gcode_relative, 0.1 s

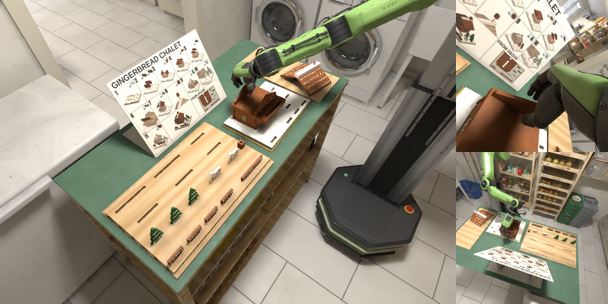R 388 -625 134, -27 -6 -96, -8 -99 9, 39, tips 15 19 124, 24 74 125, 6 73 125, -10 40 63. Base. Camera 1105 -128 836, -48 -39 -78, -62 78 -1

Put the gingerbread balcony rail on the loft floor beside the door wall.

G91 G1 X0.0 Y0.0 Z0.0 A0.0 B0.0 C0.0 S39.9
